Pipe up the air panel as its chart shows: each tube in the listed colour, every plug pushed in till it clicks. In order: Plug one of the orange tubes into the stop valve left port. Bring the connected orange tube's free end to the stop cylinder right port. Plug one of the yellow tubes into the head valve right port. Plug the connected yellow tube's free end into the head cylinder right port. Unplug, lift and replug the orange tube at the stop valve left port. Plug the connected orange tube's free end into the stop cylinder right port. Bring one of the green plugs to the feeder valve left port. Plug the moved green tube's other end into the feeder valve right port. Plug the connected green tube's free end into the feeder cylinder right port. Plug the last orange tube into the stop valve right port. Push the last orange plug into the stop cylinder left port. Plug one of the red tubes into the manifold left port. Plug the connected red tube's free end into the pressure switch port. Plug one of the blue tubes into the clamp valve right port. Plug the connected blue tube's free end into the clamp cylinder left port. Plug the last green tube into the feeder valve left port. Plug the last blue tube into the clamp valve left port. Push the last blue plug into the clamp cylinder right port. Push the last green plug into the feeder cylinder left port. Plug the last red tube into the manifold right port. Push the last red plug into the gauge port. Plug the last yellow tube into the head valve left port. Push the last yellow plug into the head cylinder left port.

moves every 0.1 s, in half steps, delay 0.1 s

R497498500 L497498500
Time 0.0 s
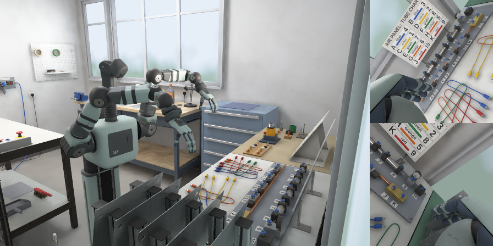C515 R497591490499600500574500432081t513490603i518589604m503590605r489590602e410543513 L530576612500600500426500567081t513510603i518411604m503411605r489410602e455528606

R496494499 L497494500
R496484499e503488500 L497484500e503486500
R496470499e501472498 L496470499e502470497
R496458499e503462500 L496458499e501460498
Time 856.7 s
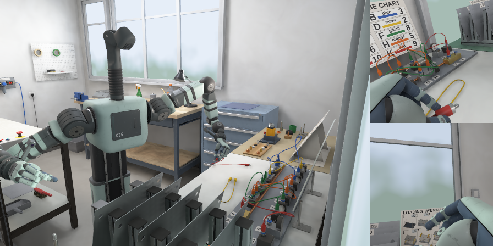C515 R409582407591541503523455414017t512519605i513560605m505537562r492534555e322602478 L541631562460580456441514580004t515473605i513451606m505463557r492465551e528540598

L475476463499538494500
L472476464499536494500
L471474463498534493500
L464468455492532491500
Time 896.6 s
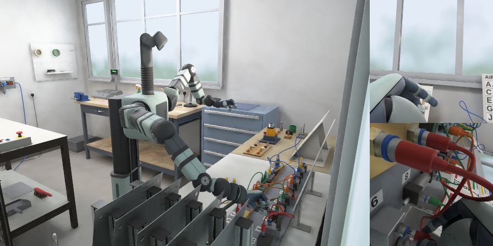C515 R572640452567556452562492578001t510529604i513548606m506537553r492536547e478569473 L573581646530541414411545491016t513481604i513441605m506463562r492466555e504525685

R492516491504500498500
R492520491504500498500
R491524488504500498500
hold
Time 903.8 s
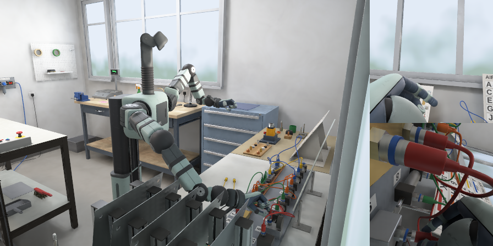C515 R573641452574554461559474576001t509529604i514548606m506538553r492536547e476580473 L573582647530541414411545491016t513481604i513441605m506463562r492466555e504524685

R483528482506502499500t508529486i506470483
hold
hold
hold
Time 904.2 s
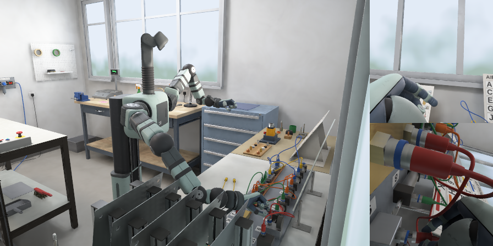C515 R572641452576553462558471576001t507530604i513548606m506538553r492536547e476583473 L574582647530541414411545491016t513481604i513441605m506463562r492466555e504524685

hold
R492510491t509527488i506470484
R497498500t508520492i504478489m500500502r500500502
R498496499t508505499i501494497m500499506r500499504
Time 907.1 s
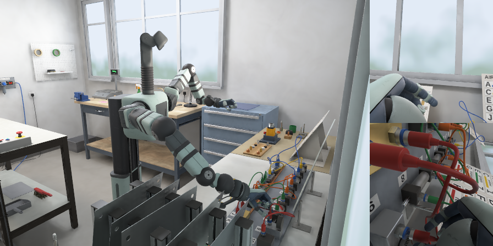C515 R572640451559568456567490574011t513522605i513556605m506536562r492534555e478566473 L573581645530541414411545491016t513481604i513441605m506463562r492466555e504524685

hold
hold
Rt500502500i500499500
Rt500505500i500495500
R498500499t500505500
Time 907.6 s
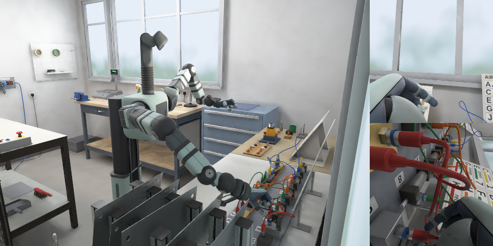C515 R572640451556571458568489572010t513523605i513556605m506536562r492534555e478565473 L573581645530541414411545491016t513481604i513441605m506463562r492466555e504524685

Rt500505500i500495500
Rt500505500i501495500
Rt500501500
Rt500505498i501495498
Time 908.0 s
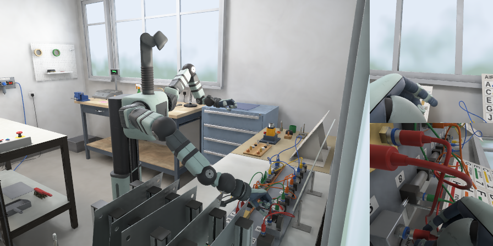C515 R573640451556571458568489572004t513527605i513551606m506536562r492534555e479566473 L573581645530541414411545491016t513481604i513441605m506463562r492466555e504524685

Rt501509497i501491497m500500498r500500498
Rt501511496i501490496m500500497
Rt501511497r500500497
Ri502490497m500500497
Rm500500497r500500498
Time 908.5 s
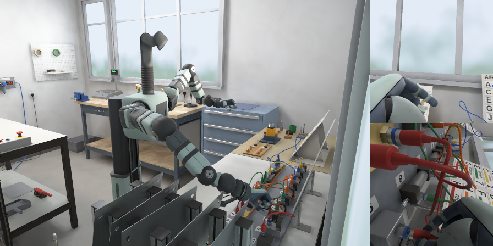C515 R573640451556571458568489572002t513528604i513550605m506536559r492534553e479566473 L573581645530541414411545491016t513481604i513441605m506463562r492466555e504524685

Rr500500498
Rm500500497r500500498
hold
Rm500500497r500500498
hold
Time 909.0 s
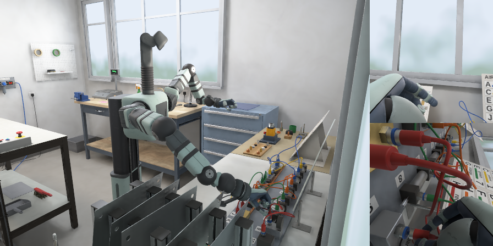C515 R573640451556571458568489572002t513529604i514550605m506537555r492534550e479566473 L573581645530541414411545491016t513481604i513441605m506463562r492466555e504524685

Rt501514495i501487495m500501499r500501498
R498500499t502522491i503479490
R497500498t503529486i505473485
R497500498t504528486m500501499r500501499
Ri504473485
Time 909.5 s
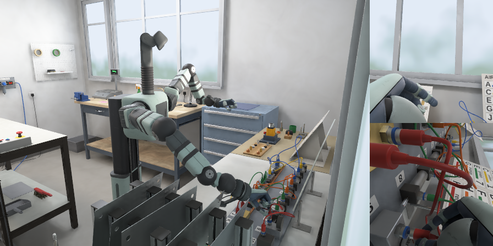C515 R573640451557571458568489572001t512530604i514549605m506537554r492535548e479566473 L573581646530541414411545491016t513481604i513441605m506463562r492466555e504524685

hold
hold
R494504498501500498500
R495508496
R494510495501500498500
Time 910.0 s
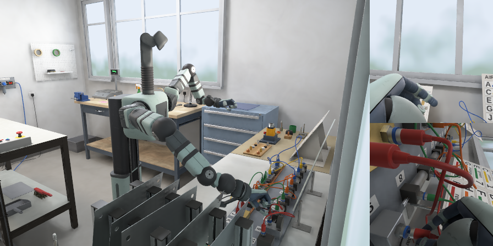C515 R573640451557571458568488572001t512530604i514550605m506538553r492536547e479567473 L573581646530541414411545491016t513481604i513441605m506463562r492466555e504524685

R492514497504500498500
hold
hold
hold
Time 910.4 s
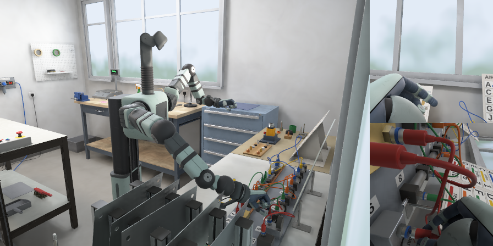C515 R572640450559570459568485572001t511531603i514550605m506538553r492536547e478569473 L573581646530541414411545491016t513481604i513441605m506463562r492466555e504524685

R494516495
R492520494502500501500
R492524494
R490526493
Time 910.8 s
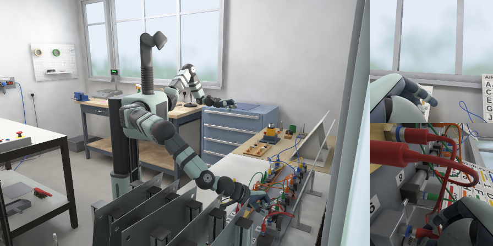C515 R573641450559570460567484572000t510532603i514551605m506538553r492536547e478570473 L573581646530541414411545491016t513481604i513441605m506463562r492466555e504525685

hold
hold
hold
hold
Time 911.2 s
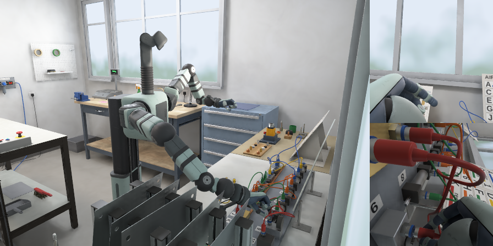C515 R572642450560570460567484572000t509533602i513551605m506538553r492536547e478571473 L573581646530541414411545491016t513481604i513441605m506463562r492466555e504525685

R492514497
R492512497t506524489r500501500
R494506498t505515494i503479491m500500502r500500502
R496500502t504499500i501495498m500499506r500499504
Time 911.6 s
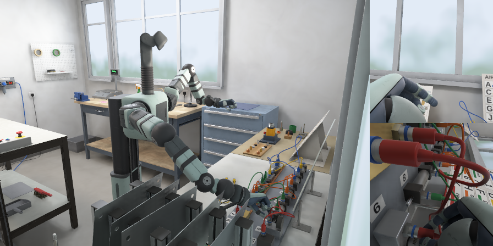C515 R572643450560570460567484572000t509533602i513551605m506538553r492536547e478572473 L573581646530541414411545491016t513481604i513441605m506463562r492466555e504524685

R496500502502500501500t503488502i498507500m500498507r500497506
R493502502t502486502i497509500m499500505r500498506
R488492506t502487501i498509500m499500505r500499505
R483478512t501494500i499504500m500500502
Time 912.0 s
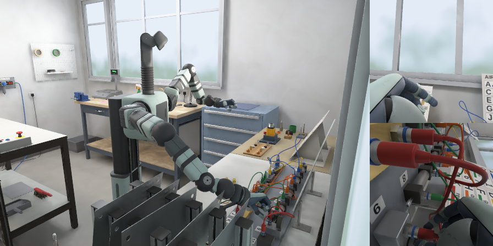C515 R572643450559571460568484572010t512524604i513556605m506537559r492533553e478571473 L574581645530541414411545491016t513481604i513441605m506463562r492466555e504524685

R473462519t500499500
R465446523i500499500m500500501
R466424522
R471406518
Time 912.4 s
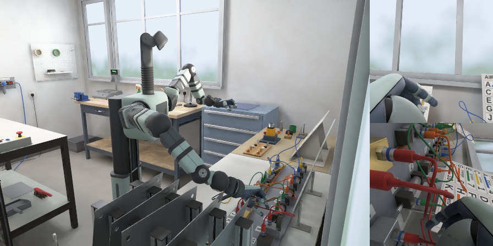C515 R567635454559570460568484572018t513518605i513560605m505537562r492533556e473559470 L573581645530541414411545491016t513481604i513441605m506463562r492466555e504524685

R476396512
R482394511e454430505
R484398518e456436509
R482406527e462440514
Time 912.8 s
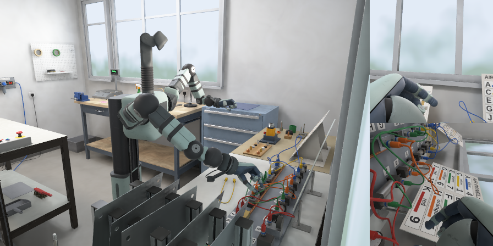C515 R562611457559570460568484572017t513519605i513560605m505537563r492533556e460539470 L573581645530541414411545491016t513481604i513441605m506463562r492466555e504525685

R484422538505500506500e471446518
R487440543513502513500
R491456548522504517500
R492468550527506521500
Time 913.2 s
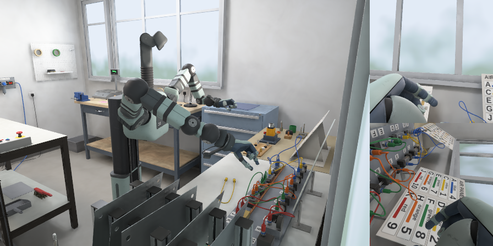C515 R559597464555575463569484571017t513519605i513560605m505537563r492533556e455530473 L573581646530541414411545491016t513481604i513441605m506463562r492466555e504525685

R493478552527506523500
R492484554529506525500
R493488555529506525500
R496494555529506522500
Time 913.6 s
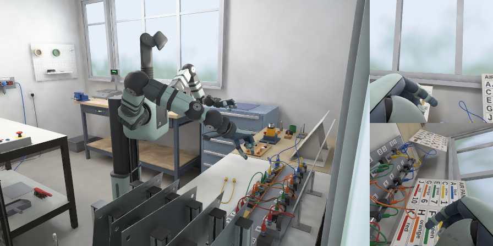C515 R557592476540589478575482564017t513519605i513560605m505537563r492533556e456525477 L573581646530541414411545491016t513481604i513441605m506463562r492466555e504525685

R498500556529506522500
R499502554529506525500
R502504554529506525500
R504506554530506523500
